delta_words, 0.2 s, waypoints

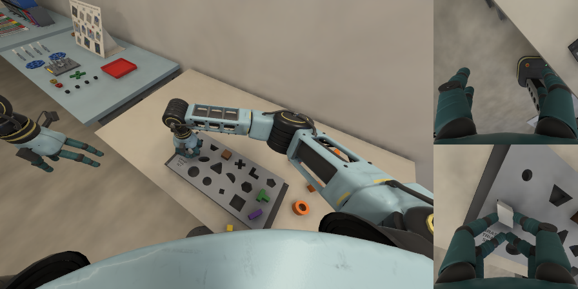R -109 517 302, 2 100 2, 100 -2 -8, 19, tips 19 -18 131, 19 18 131, -19 6 127, -19 -6 127. L -434 397 201, 0 100 0, 99 0 13, 112, tips 19 66 131, 19 -66 131, -19 -66 131, -19 66 131. Base. Camera 561, 0 83 55, 100 0 0

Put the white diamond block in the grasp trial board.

R right 1 down 4 close 15t500511496i500482493m500496498r500504498 L right 0 tipaway 0 B500500500
